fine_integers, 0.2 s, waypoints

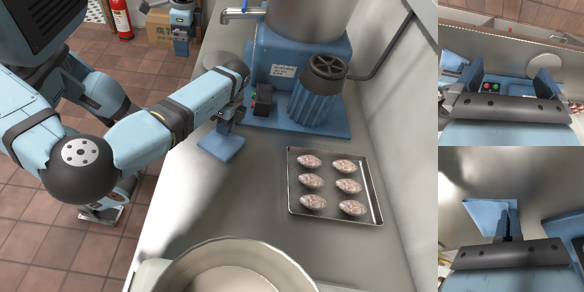R 599 -139 20, -8 -17 -98, 38 91 -19, 3. L 457 38 173, 0 0 -100, 0 100 0, 94. Camera 625 -619 576, -5 60 -80, 99 14 5
59885,-13930,2020,-6115,-30267,2879,292,45719,3822,17342,11,31415,0,9400

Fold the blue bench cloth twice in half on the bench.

59751,-13889,2920,-6106,-30259,2871,435,45722,3808,17339,0,31415,7,9400
